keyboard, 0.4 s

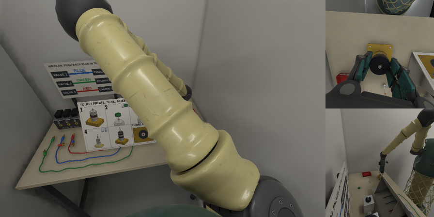R 100 615 577, -1 100 0, -100 -1 6, 48. Base. Head -40 40. Camera 739, 0 64 77, 100 0 0

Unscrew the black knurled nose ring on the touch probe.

> i1 q45 x9
